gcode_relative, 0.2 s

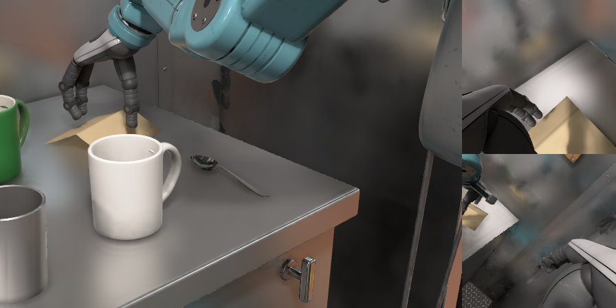R 398 -97 216, 0 0 -100, 100 0 0, 96, tips 15 -12 123, 21 106 124, 4 106 125. L 603 182 37, 0 0 -100, -94 -33 0, 73, tips 15 -2 125, 21 -92 126, 4 -89 126. Camera -209 740 400, 65 -65 -40, -70 -71 2

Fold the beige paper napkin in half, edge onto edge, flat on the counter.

T2 G91 G1 X0.3 Y-0.1 Z-2.1 A0.1 B-0.5 C0.0 S81.2
T2 M100 (index) 0.0 0.6 -0.9
T2 M100 (middle) 0.0 -2.5 -1.0
